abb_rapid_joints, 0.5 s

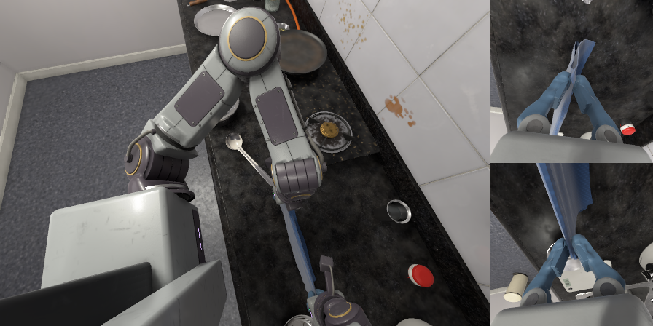R joints 136 15 45 127 42 -18 -79, 312 -119 190, 5 0 -100, 100 1 5, 2. L joints 127 26 58 128 59 -15 98, 308 131 191, 4 0 -100, 100 2 4, 2. Torso joints 572. Base. Camera 173 54 739, 8 35 -93, 97 -23 0
T_ROB_R: MoveAbsJ [136.5,15.2,44.8,126.8,41.8,-17.8,-78.9], vmax, fine, tool0;
T_ROB_R: g_MoveTo 2.1;
T_ROB_L: MoveAbsJ [126.6,25.6,57.6,127.8,58.8,-14.8,98.4], vmax, fine, tool0;
T_ROB_L: g_MoveTo 2.0;
Set_torso [571.9];
Set_base [0.0,0.0,0.0];

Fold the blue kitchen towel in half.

T_ROB_R: MoveAbsJ [137.7,10.4,41.0,103.6,43.1,-37.0,-92.6], vmax, fine, tool0;
T_ROB_R: g_MoveTo 0.0;
T_ROB_L: MoveAbsJ [129.8,19.6,54.2,103.2,61.6,-31.6,80.7], vmax, fine, tool0;
T_ROB_L: g_MoveTo 2.2;
Set_base [0.0,0.1,0.0];
